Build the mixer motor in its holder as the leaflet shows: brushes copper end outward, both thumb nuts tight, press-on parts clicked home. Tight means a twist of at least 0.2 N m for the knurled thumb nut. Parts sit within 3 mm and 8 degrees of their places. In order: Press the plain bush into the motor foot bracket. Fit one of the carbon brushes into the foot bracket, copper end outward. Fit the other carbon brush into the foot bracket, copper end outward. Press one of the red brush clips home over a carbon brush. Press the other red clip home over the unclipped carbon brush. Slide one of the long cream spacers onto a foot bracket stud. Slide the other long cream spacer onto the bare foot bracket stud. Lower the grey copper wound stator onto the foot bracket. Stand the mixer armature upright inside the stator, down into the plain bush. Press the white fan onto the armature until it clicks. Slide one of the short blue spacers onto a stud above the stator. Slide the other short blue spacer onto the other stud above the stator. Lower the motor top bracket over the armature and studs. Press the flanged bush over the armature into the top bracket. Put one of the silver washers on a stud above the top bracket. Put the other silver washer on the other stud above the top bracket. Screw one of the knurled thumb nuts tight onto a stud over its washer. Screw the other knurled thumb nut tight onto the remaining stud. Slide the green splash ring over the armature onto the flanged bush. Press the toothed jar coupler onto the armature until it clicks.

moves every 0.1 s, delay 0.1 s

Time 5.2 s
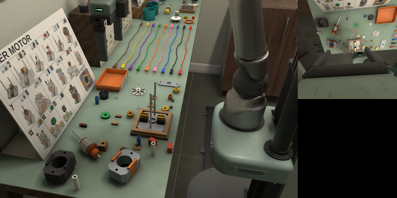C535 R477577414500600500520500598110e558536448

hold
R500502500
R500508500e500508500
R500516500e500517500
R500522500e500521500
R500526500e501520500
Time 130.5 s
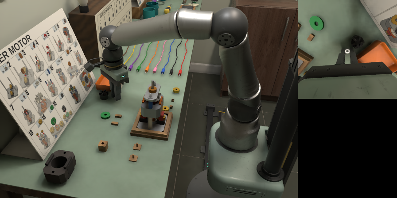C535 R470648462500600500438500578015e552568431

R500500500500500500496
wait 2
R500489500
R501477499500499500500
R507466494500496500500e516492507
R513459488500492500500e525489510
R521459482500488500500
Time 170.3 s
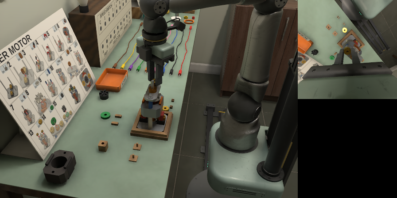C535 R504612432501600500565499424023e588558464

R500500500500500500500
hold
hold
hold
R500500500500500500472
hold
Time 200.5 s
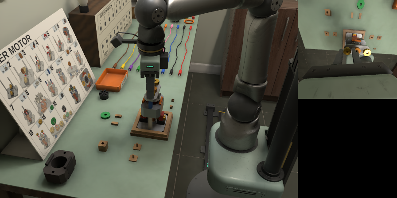C535 R501612416500600500492500600028e581558458

R500500500500442500500
R500500500501443500500
R500500500501443500500
R500500500500442500500
R500500500500442500500
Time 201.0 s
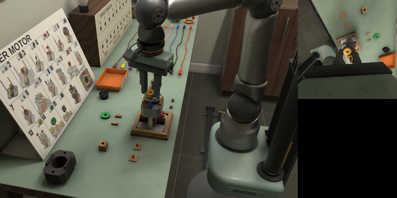C535 R501612416500600501407500537028e581558457

R500500500500443500500
R500500500500443500500
R500500500500442500500
R500500500500442500500e498500503
R500500500500443500500
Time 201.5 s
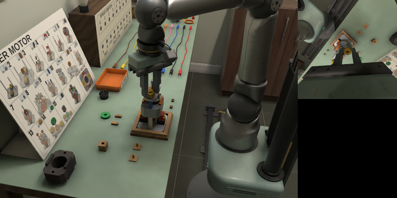C535 R501612416500600500426500433028e581558457

R500500499500442500500
R500500500500442500500
R500500500500452500490
R500500500500475500500
R500500500500493500500
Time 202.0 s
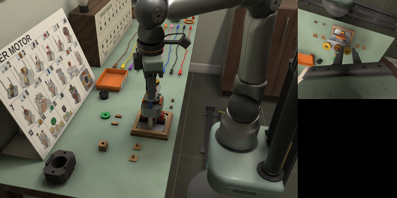C535 R501612416500600500522500402026e581558458

hold
R500500500500509500500
R500500500500532500495
R500500500500551500500
R500500500500557500500
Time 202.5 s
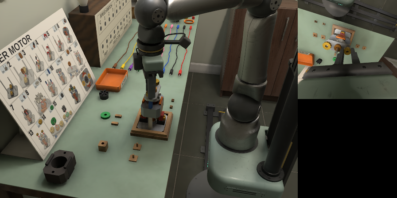C535 R501612416500600500506500400022e581558458

R500500500500558500500
R500500500500558500500
R500500500500557500500
R500500500500557500500
R500500500500558500500
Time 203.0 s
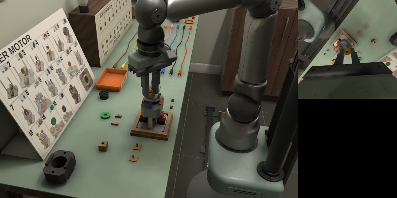C535 R501612416500600500413500450022e581558458

R500500500500558500500
R500500500500557500500
R500500500500557500500
R500500500500558500500
R500500500500558500500
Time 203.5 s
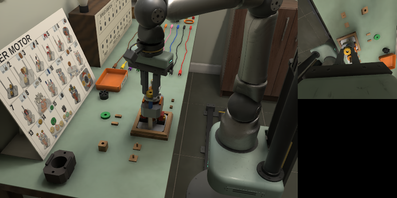C535 R501612416500600500417500555022e581558457

R500500500500558500500
R500500500500558500500
R500500500500557500500
R500500500500557500500
R500500500500558500500
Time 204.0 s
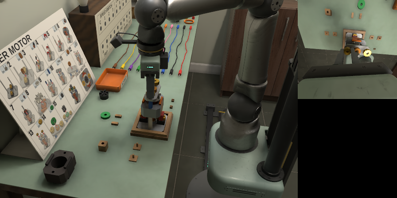C535 R501612416500600500513500599022e582558457

R500500500500558500500
R500500500500557500500
R500500500500557500500
R500500500500558500500
R500500500500558500500
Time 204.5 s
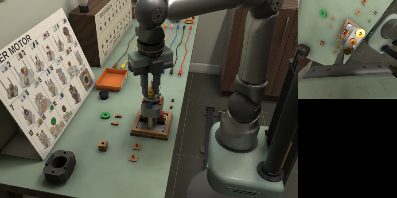C535 R501612416500600500595500532022e582558457

R500500500500558500500
R500500500500558500500e498500503
R500500500500548500500
R500500500500527500500
R500500500500508500500
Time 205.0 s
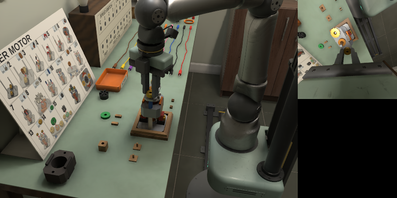C535 R501612416500600500575500434022e581558457

hold
hold
R500500500500500500515
R500500500500500500506
hold
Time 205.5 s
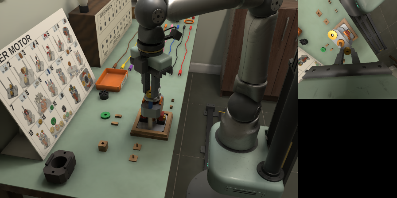C535 R501612416500600500570500428036e581558457

hold
R500500500500491500500
R500500500500470500500
R500500500500453500500
R500500500500447500500
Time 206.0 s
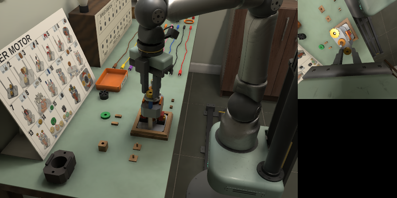C535 R501612416500600500583500445028e581558457

R500500500500447500500
R500500500500447500500
R500500500500446500500
R500500500500446500500
R500500500500447500500
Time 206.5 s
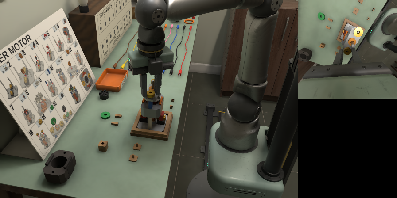C535 R501612416500600500590500543028e581558458

R500500500500447500500
R500500500501446500500
R500500500501446500500
R500500500500446499500
R500500500500447499500
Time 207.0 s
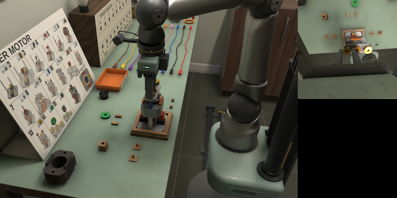C535 R501612416499600500509500600028e581558457

R500500500500447500500
R500500500500446500500
R500500500500446500500
R500500500500446500500
R500500500500447500500
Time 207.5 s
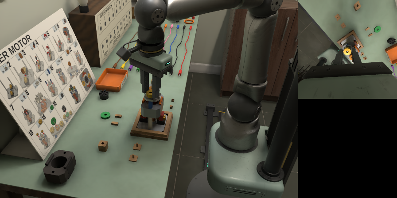C535 R501612416500600500419500558028e581558457

R500500500500447500500
R500500500500446500500
R500500500500447500500
R500500500500447500500
R500500500500446500500
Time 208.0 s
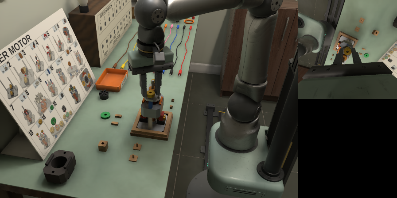C535 R501612416500600500408500460028e581558457

R500500500500446500500e498500504
R500500500500447500500
R500500500500444500500
R499500501500446500500
R500500500500455500472
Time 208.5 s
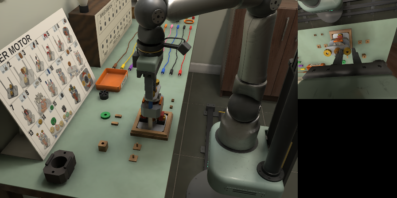C535 R501612416500600501488501401028e581558458

R500500500500476500500
hold
R500500500
R500500500500509500500
R500500500500531500500
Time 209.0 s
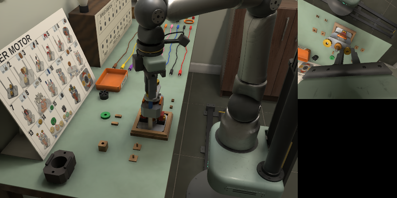C535 R501612416500600501530501405023e581558458

R500500500500549500500
R500500500500555500500
R500500500500556500500
R500500500500557501500
R500500500500557501500
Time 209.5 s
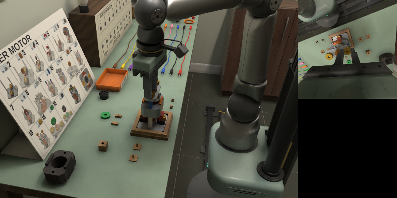C535 R501612416500600500447501415023e581558458

R500500500500556500500
R500500500500556500500
R500500500500556500500
R500500500500556500500
R500500500500556500500
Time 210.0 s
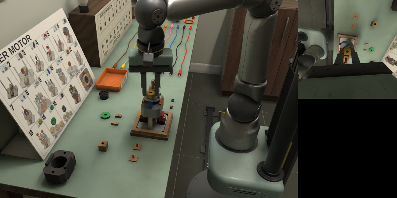C535 R501612416500600501400500508023e581558458

R500500500500556501500
R500500500500556501500
R500500500500556500500
R499500500500557500500
R499500500500556500500
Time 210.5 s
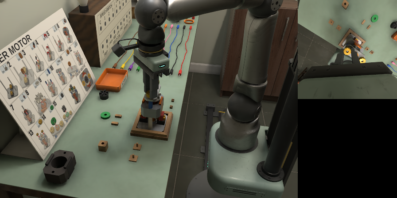C535 R501612416500600500460500592023e581558457

R500500500500556500500
R500500500500556501500
R500500500500557501500
R500500500500557500500
R500500500500556500500
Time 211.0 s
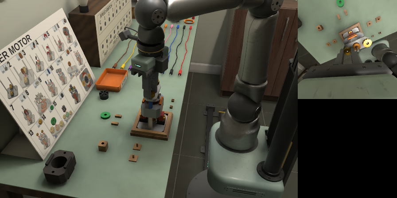C535 R501612416500600501563500578022e581558457

R500500500500556500500
R500500500500556500500
R500500500500551500500
R500500500500538500500
R500500500500525501500
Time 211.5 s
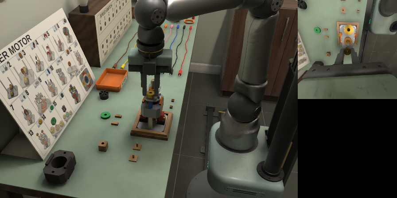C535 R501612416500600500599500484021e581558457

R500500500500515501500
R500500500500508500500
hold
hold
R500500500500505500500
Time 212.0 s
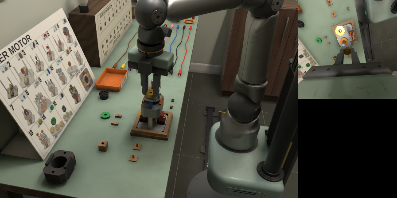C535 R501612416500600500591500459022e582558457

R500500500500508500500
R500500500500508500500
R500500500500506500500
R500500500500504500500
hold
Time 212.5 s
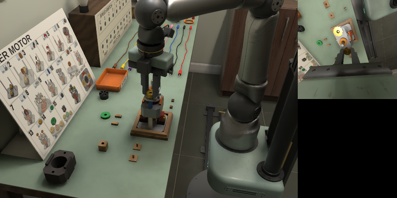C535 R501612416500600500587500451022e582558457

hold
R500500500500510500500
R500500500500517500500
R500500500500518500500
R500500500500516500500
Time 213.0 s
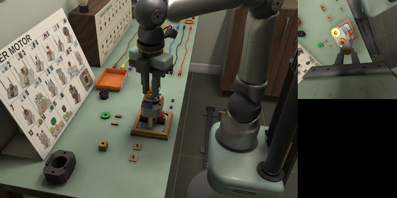C535 R501612416500600500580500440022e582558457

R499500500500513500500
R499500500500509500500
R500500500500505500500
hold
hold
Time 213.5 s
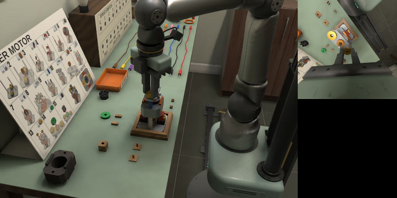C535 R501612416500600500567500426022e581558456

R500500500500501500515
R500500500500501500506
hold
hold
hold
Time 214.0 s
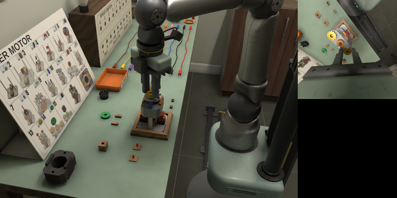C535 R501612416500600500566500425028e582558456

hold
R497488502500497500500
R493478504500492500507
R482485510500479500500
R471499515500466500506
R466512517500461500500
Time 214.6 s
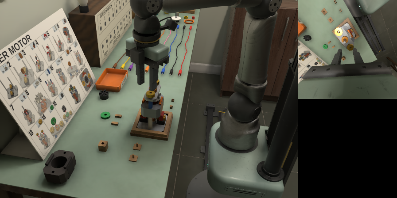C535 R497606419500600500578500437035e579558455

R466520518500460500505
R467525518500461500500
R468528517500463500500
R470531516500464500500
R471534516500465501500
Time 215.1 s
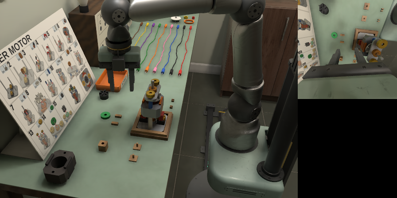C535 R478617428501600500600499507046e565560450

R472538515500467501500
R475541513500470500500
R483537509500480500500
R492528505500490501500
R497515501500495501500
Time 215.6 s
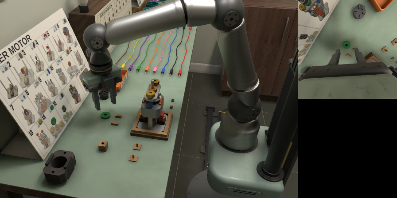C535 R464638435501600500581499559046e552564447

hold
hold
hold
R500507500
R501514500
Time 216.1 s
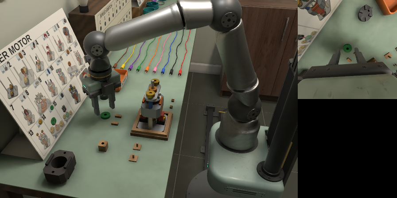C535 R463642436500600500578500563046e551565447

R501514500
R500510500
hold
hold
R500500500500501500480
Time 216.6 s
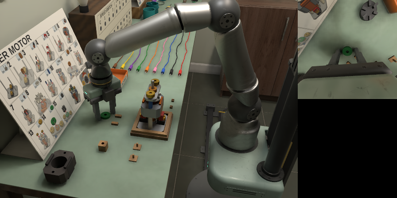C535 R464648436500600500578500563046e550565447

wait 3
R500500500500500500494
hold
hold
R500488500
R502474499
R508460498500504500500
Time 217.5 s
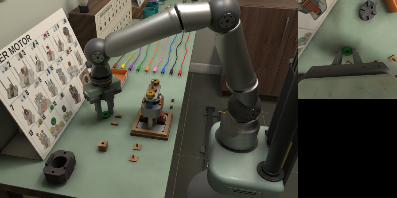C535 R463646436500600500579500562031e551565447

R513452496500509500500
R520450494500514500500
R526455492500517499500
R531459490500520499500
R535463489500522500500
